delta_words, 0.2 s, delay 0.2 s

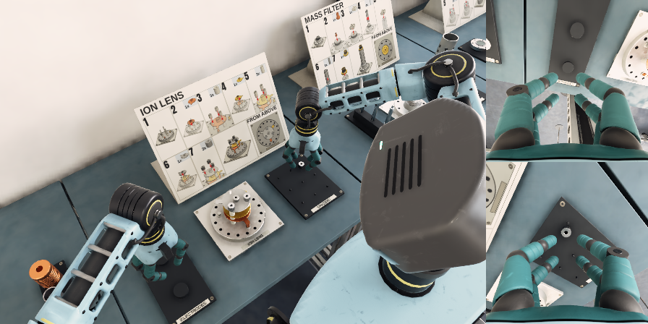R 142 834 683, 0 100 0, 97 0 -26, 28, tips 18 -22 131, 19 22 131, -19 22 131, -19 -22 131. L -196 728 326, 0 100 0, 67 0 74, 25, tips 19 21 131, 19 -21 131, -19 -20 131, -19 20 131. Base. Camera 892, -3 77 63, 100 4 0

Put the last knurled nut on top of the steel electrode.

R right 1 down 6 away 1 tipaway 0 close 1t500500500i500499500m500500500r500500500 L right 0 close 1t500500500i500500500m500500500r500500500 B500500500
